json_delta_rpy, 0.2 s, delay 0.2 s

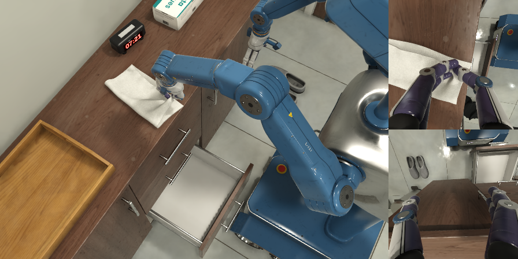R 502 -210 801, 0 -1 -100, 1 100 -1, 126, tips 0 -75 146, 12 74 147, -12 74 147. L 657 113 854, 13 -17 -98, -99 -3 -13, 0, tips 0 7 146, 12 2 146, -12 -8 147. Camera 213 629 1955, 25 -36 -90, -85 -53 -2

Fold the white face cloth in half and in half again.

{"left": {"position": {"x": 2.7, "y": -1.8, "z": -9.7}}}
